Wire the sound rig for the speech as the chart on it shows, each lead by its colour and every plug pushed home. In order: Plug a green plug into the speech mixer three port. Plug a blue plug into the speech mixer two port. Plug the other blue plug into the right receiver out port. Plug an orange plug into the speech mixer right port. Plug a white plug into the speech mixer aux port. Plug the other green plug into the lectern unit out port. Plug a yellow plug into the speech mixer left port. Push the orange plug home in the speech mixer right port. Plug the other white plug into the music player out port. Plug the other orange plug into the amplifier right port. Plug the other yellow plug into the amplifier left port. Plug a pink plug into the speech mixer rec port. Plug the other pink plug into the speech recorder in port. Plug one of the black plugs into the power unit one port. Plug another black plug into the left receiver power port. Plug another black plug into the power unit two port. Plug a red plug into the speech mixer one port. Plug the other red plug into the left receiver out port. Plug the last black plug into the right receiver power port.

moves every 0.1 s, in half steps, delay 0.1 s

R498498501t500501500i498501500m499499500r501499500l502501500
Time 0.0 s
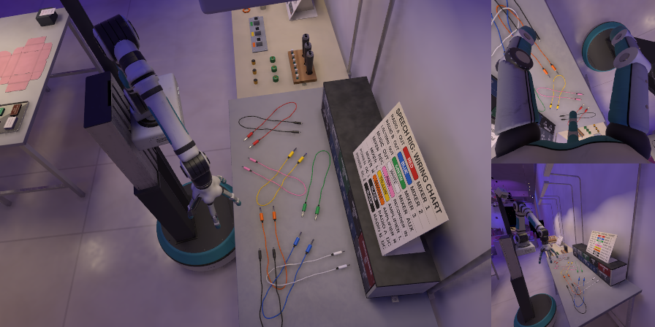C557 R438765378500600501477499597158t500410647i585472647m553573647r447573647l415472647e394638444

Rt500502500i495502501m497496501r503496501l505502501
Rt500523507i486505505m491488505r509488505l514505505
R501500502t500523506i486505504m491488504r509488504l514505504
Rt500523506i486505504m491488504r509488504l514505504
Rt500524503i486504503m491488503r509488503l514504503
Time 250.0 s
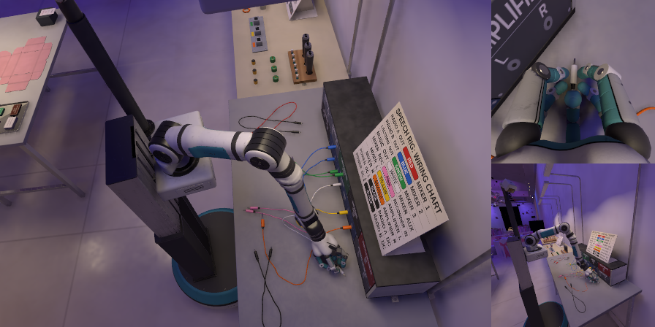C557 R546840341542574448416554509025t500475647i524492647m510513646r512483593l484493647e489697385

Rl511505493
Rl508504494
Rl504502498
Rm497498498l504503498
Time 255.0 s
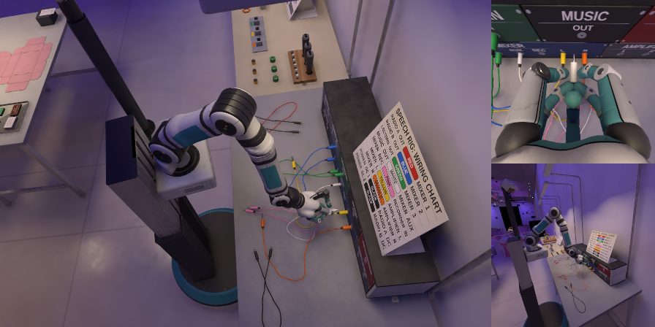C557 R538807384566575504444553437020t500475647i524492647m505506641r512483593l494497642e471662390

hold
hold
R497500503 B500499500
R497498508 B499497500
R498498510 B499495500
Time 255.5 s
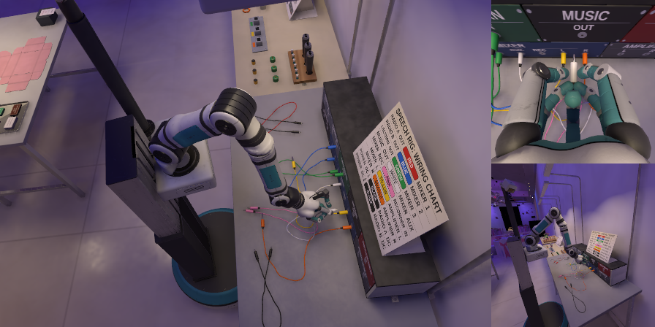C557 R538807385566575504444553437020t500475647i524492647m505506641r512483593l494497642e471662390

R496498510 B499493500
R497500514 B499492500
R498498516 B499491500
R496498521 B498490500
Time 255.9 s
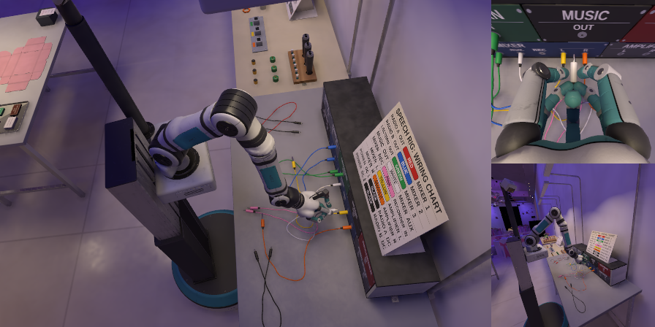C557 R538807384566575504444553437020t500475647i524492647m505506641r512483593l494497642e472662389

R497498523 B498488500
R496498526 B498487500
R496498526 B498486500
R496498528 B497486500
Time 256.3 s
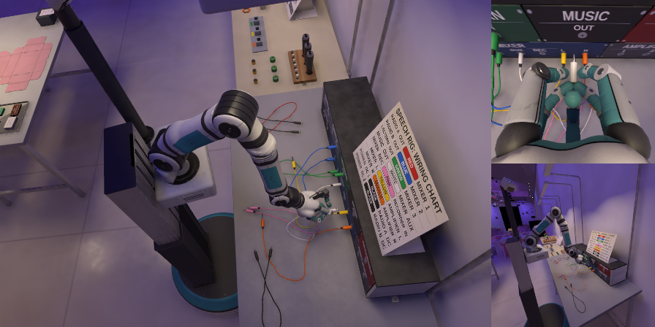C557 R538807384566575504444553437020t500475647i524492647m505506641r512483593l494497642e473662387

R495498530 B497485500
R495498530 B497484500
R496498532 B498484500
R496498532 B498484500
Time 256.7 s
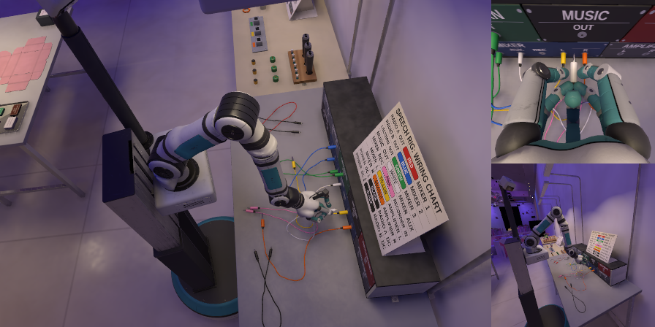C557 R538807384566575504444553437020t500475647i524492647m505506641r512483593l494497642e474661386

R496498532 B497484501
R495498530 B497485501
R495498528 B497485500
R497498529 B497485500
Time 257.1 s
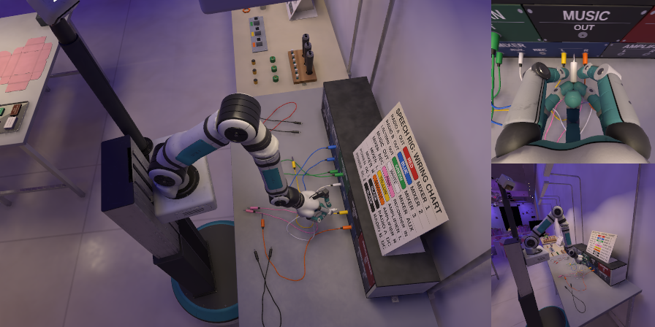C557 R538807385566575504444553436020t500475647i524492647m505506641r512483593l494497642e475661383

R496500528 B498486500
R496498526 B498487500
R496498526 B498488500
R496498521 B498489500
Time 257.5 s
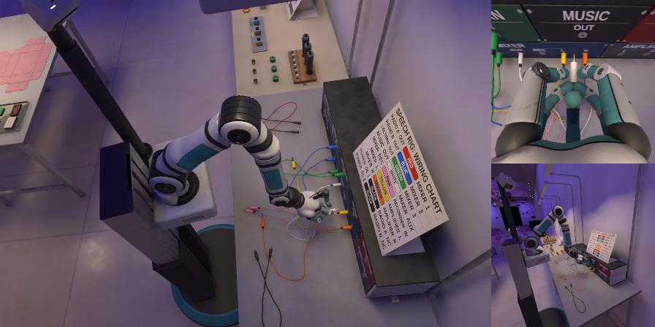C557 R538807385566575504444553436020t500475647i524492647m505506641r512483593l494497642e476661382

R497498519 B498490500
R496498517 B498491500
R497498514 B499492500
R498498510 B499494500
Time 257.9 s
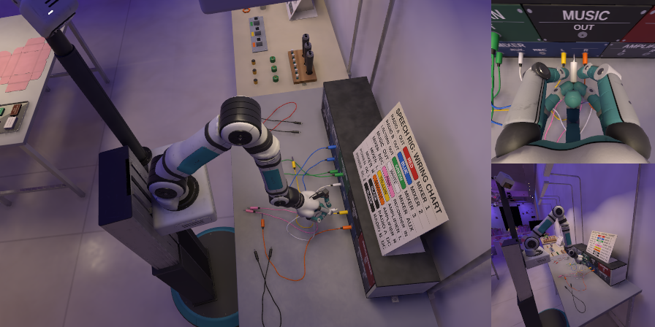C557 R538807385566575504444553436020t500475647i524492647m505506641r512483593l494497642e476661381

R499500507 B499496500
hold
R496498502
hold
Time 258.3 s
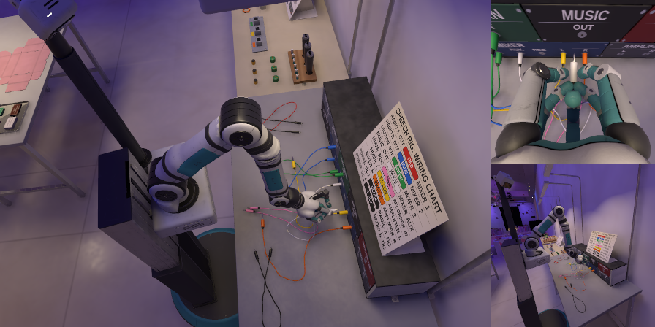C557 R538807385566575504444553436020t500475647i524492647m505506641r512483593l494497642e477661381

R498498501
hold
hold
R510502494500500506500
R524506490499498513500
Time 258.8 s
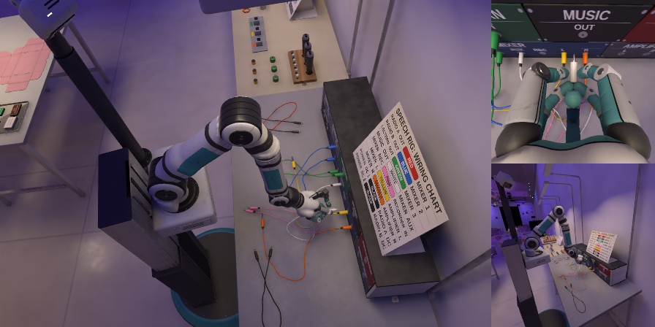C557 R538807385566575504444553436020t500475647i524492647m505506641r512483593l494497642e476661381

R536510487500496520500
R541512485501496523500
R537510485500498520500
R527506487498498516500
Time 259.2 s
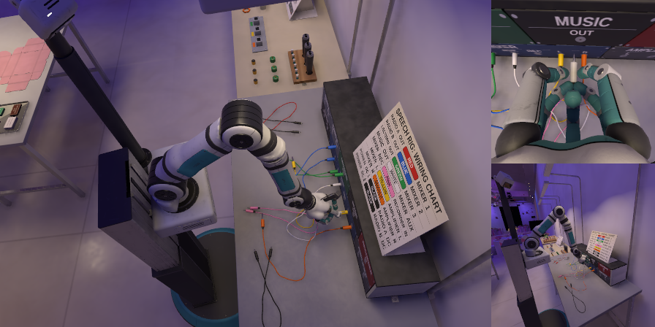C557 R545810383555583506439545435020t500475647i524492647m505506641r512483593l494497642e477662379

R517504493500500511500
R511500495500500504500
R507498497
R508498499
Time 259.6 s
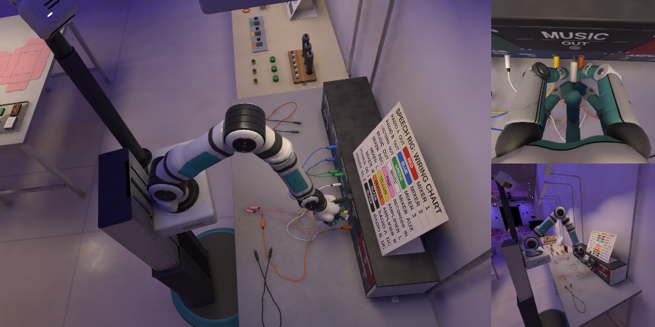C557 R550811381548587505436539434020t500475647i524492647m505506641r512483593l494497642e479663378

R508498499
R508498499
R506500500
R504500500
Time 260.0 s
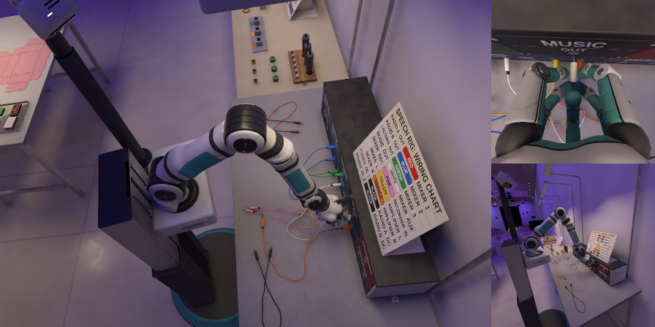C557 R552811381548588505436539434020t500475647i524492647m505507642r512483593l493498642e479664378

R504498500500500500500
hold
hold
hold
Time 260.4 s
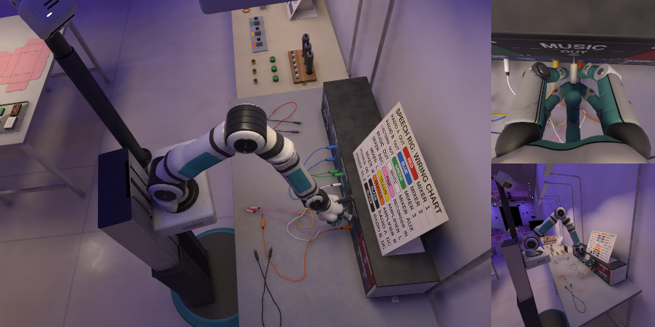C557 R552812381548588505435539434021t500475647i524492647m505508642r512483593l492498642e479664378

R493498499
R482498499
R466498506
R455494512
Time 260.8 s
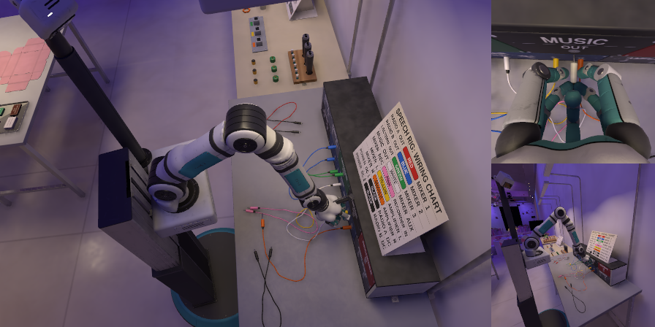C557 R548812381548588505436539434020t500475647i524492647m505507642r512483593l493497642e478663378

R454494515
R460494513
R469496509
R480498504
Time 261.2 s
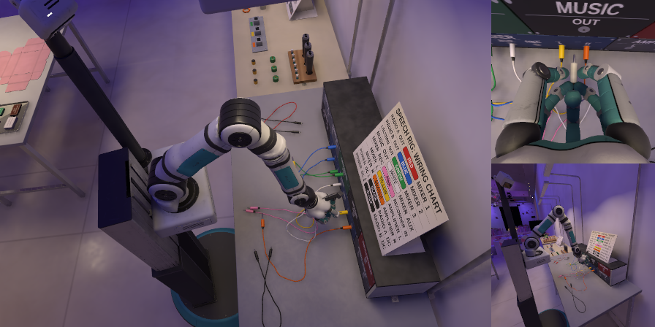C557 R540810384548587505436539434020t500475647i524492647m505507642r512483593l493497642e476660380

R490498502
hold
hold
hold
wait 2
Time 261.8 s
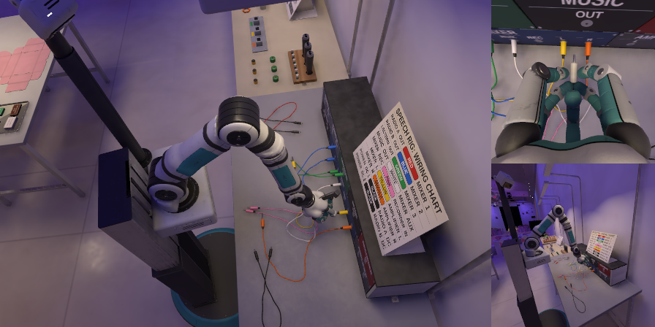C557 R539810385548588505436539434020t500475647i524492647m505507642r512483593l493497642e475660380

R497500499
hold
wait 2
R508498494
R520498492
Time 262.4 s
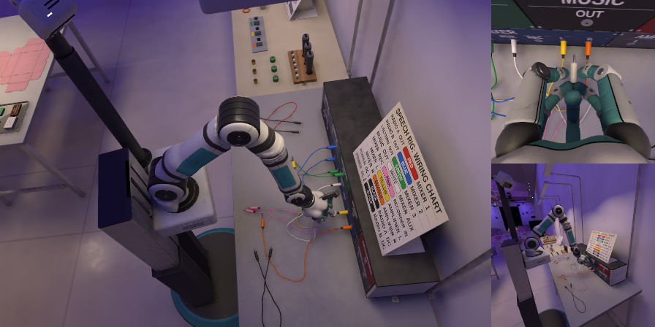C557 R540811384548588505436539434020t500475647i524492647m505507642r512483593l493497642e476660380

R532498489500502500500
R538496486
R531496487499502498500
R524498490
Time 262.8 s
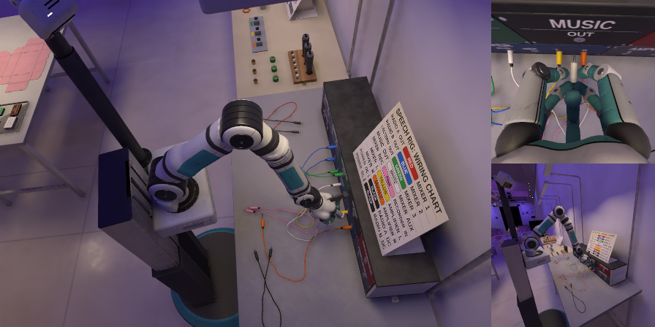C557 R547810382548587504435539435020t500475647i524492647m505507642r512483593l493497642e477662379

R515498494500502500500
R509496496
R508496499
R508498499
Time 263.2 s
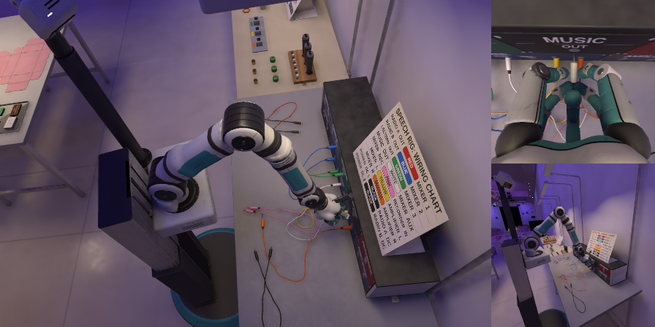C557 R550810381548587504434539436020t500475647i524492647m505507642r512483593l493497642e478663378

R508498499
R506498500
R506498500
hold
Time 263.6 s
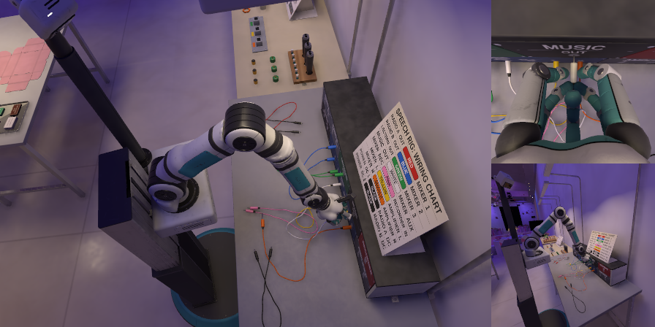C557 R552810381548588504434539435020t500475647i524492647m505507642r512483593l493497642e479663378

R502498499
hold
hold
R506498500
R511496500
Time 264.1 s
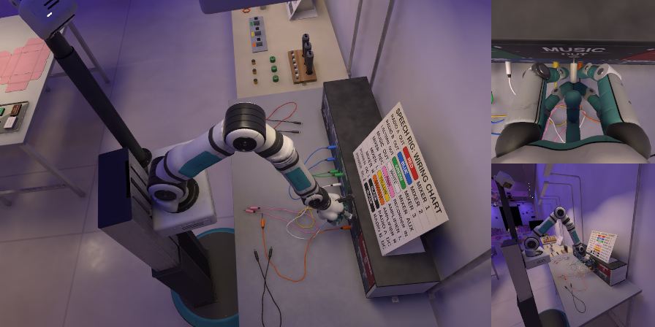C557 R553810381548588504434539435020t500475647i524492647m505507642r512483593l493498642e479664378

R513496499
R513496499
hold
hold
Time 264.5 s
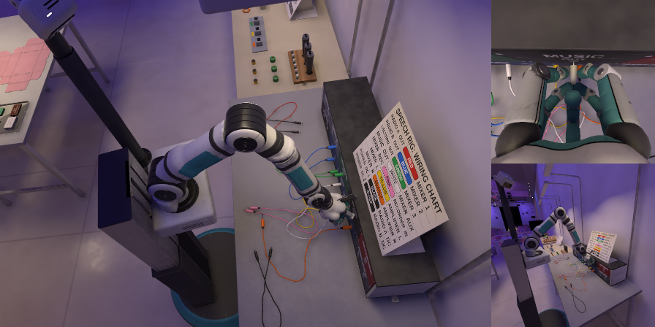C557 R555810381548588504434539435021t500475647i524492647m504509642r512483593l491499643e479664378

R504498500501500497500
hold
hold
Rm504505500l494498500
hold
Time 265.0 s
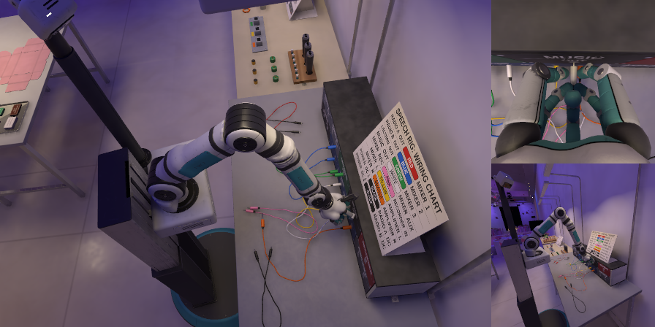C557 R555810381548587504434539436021t500475647i524492647m504509642r512483593l491499643e479664378

hold
Rm504505500l494497500
Rm506507502l492496502
Rm505505503l492496503
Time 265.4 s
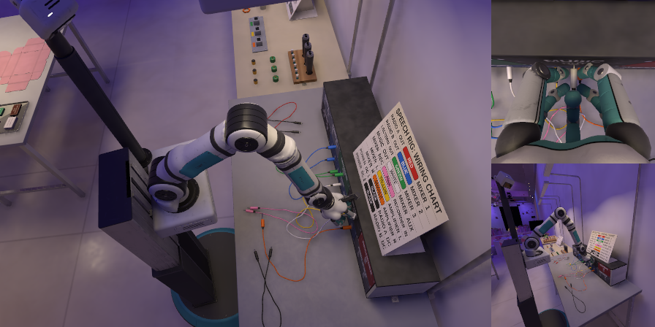C557 R556810381549587504435540436026t500475647i524492647m508515642r512483593l485497642e479664378

Rm503502503l495497504
hold
Rm501499502
hold
hold
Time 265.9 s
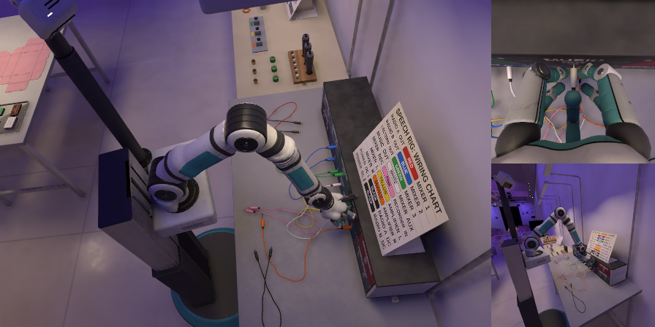C557 R555810381549587504435540436030t500475647i524492647m513518646r512483593l478493647e479664378

R488502498502500488500
R480506498503500475500
R476508495501502471500
R478508494502502473500
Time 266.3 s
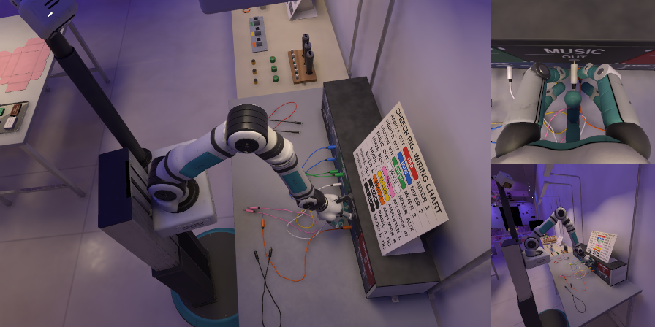C557 R553811381559581505440548436030t500475647i524492647m513518647r512483593l478493647e480665378

R485504495501502482500
hold
hold
Rm496495500l506502500
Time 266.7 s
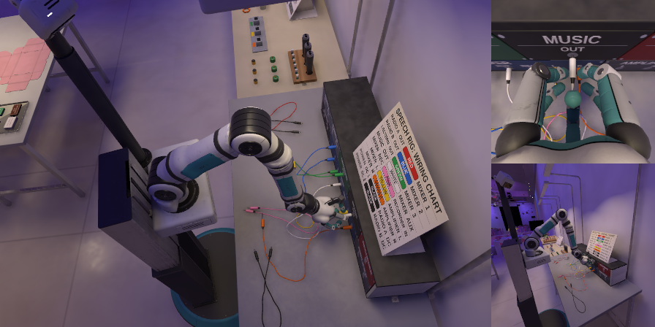C557 R551812381567574505444554437030t500475647i524492647m513518647r512483593l478493647e482667378

Rm494492497l509503497
Rm494492497l510503497
Rm493491495l511503495
Rm494492496l510503496
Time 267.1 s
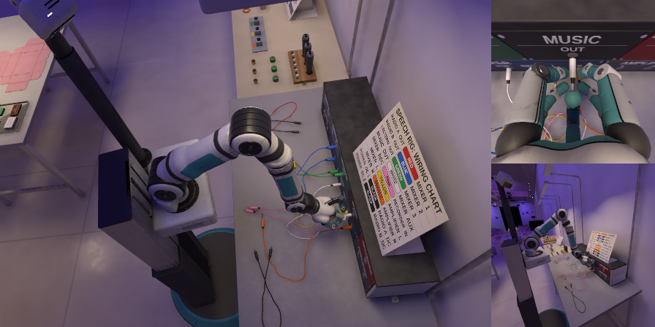C557 R551812381567574505444554437023t500475647i524492647m507510644r512483593l488496644e482667378

Rm494492495l509503495
Rm494492495l509503495
Rm494492495l509503495
Rm494492494l509504495
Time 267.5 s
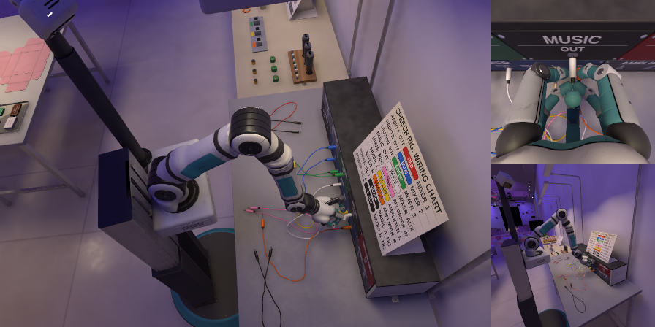C557 R551812381567574505444554437019t500475647i524492647m504505642r512483593l493497642e482667378

Rm493492493l509505494
hold
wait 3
R506498500
R513498501
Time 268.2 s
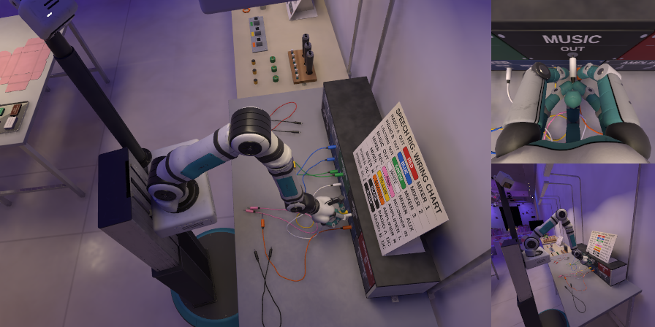C557 R551812381566575505444554437019t500475647i524492647m504505642r512483593l493497642e482667378

R518498501
R520498500
R522498502m496489493l511501493
R525498503
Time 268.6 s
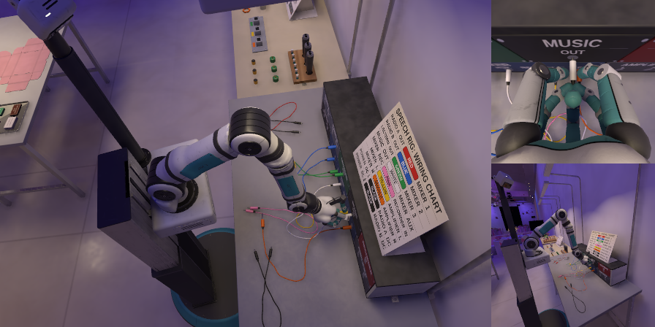C557 R552812381566575505443553437020t500475647i524492647m502508642r512483593l491501643e482668378

R529498501m496489493l511501493
R531498502l511501494
hold
hold
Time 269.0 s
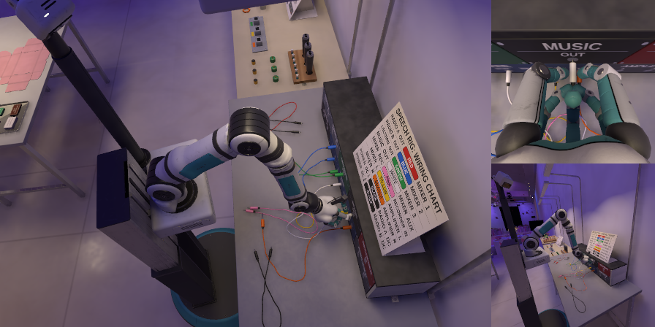C557 R553811381565576505443553437021t500475647i524492647m500510642r512483593l490502642e482668378

R513500501
R500500500
R502502499
Rl510502494
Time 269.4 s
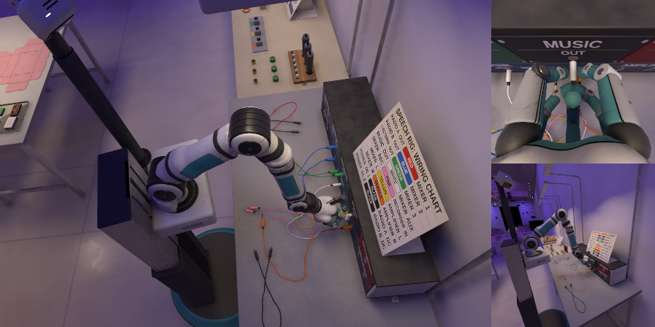C557 R552812381566575505443553437020t500475647i524492647m502508642r512483593l492500642e482668378

R506498500m495490493
hold
Rm503504500l494498500
Rm504505500
hold
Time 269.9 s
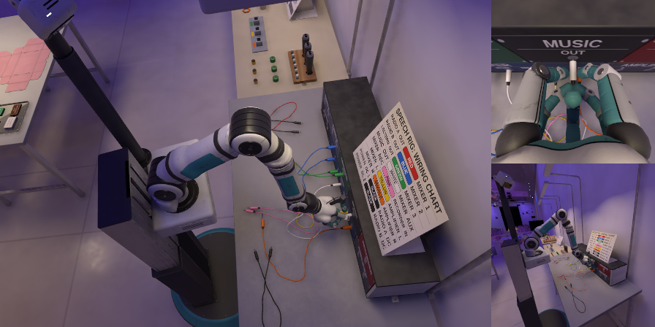C557 R552811381566575505444554437021t500475647i524492647m502509641r512483593l491500642e482668378

Rm504505500l494497500
Rm504505500l494497500
Rm505504503l495497503
Rm503500503l499498503
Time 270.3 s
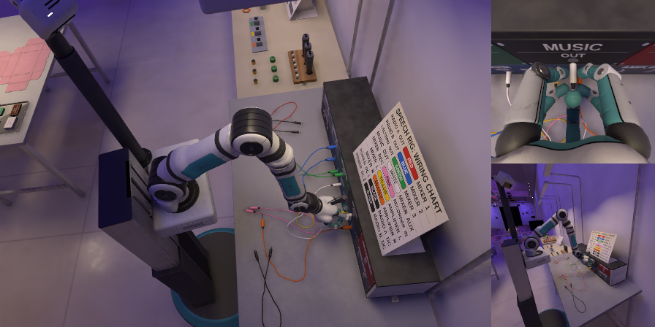C557 R553812381567574505444554437026t500475647i524492647m507515641r512483593l484496642e482668378

Rm501497502l502499502
Rm500498502l501500502
Rm500500502l500500502
Rm501501502
hold
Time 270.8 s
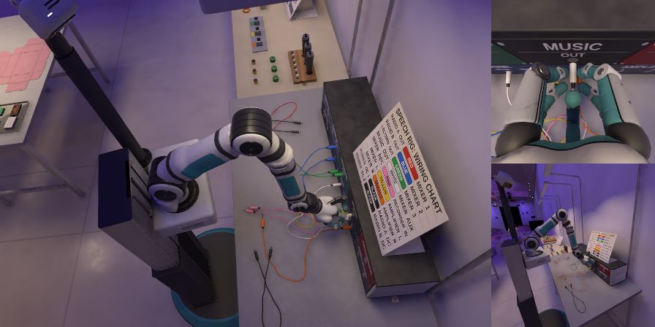C557 R553812381567574505444554437027t500475647i524492647m511515646r512483593l482495647e482668378

hold
R493498499
R489496500
R488496498
R488496498
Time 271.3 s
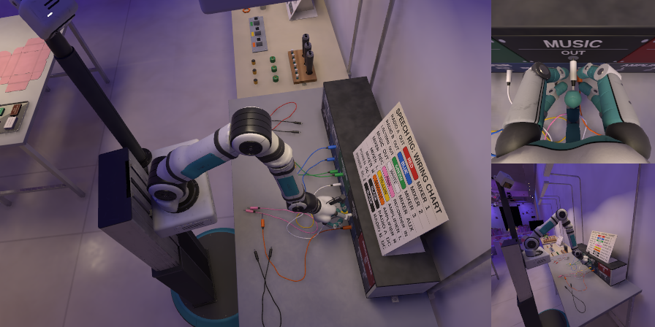C557 R552811381567574505444554437027t500475647i524492647m511515646r512483593l483495647e482667378

R493496499
hold
R497498499
hold
Rm496495500l506502500
Rm494491496l511503495
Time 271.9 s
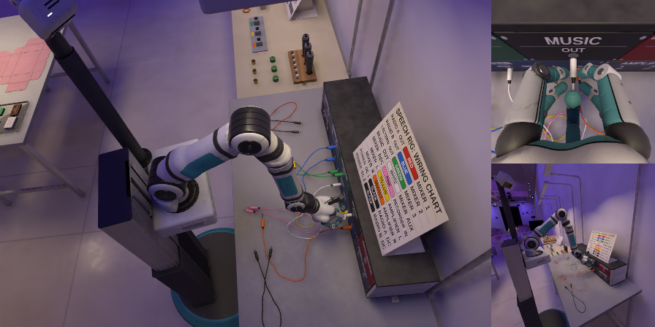C557 R551811381567574505444554437026t500475647i524492647m510514646r512483593l483495647e481667378

Rm493491495l512503494
Rm493490493l512504493
Rm494491494l510503494
Rm494492494l509503494
